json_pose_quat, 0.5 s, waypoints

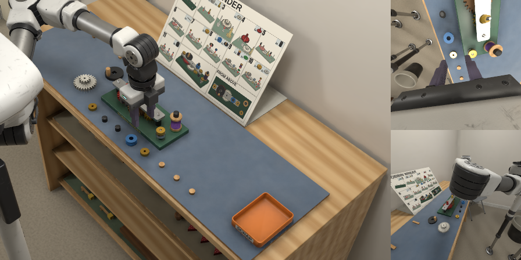R 559 -106 125, 0 0 -100, 100 -6 0, 41. Base. Camera -184 -929 1235, 53 45 -72, 69 -72 5
{"arm": {"position": [0.559, -0.106, 0.125], "rotation": [0.001, 0.727, 0.687, 0.001], "gripper": 0.041}, "base": [0.000, 0.000, 0.000]}

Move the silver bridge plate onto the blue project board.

{"arm": {"position": [0.641, 0.006, 0.115], "gripper": 0.044}}
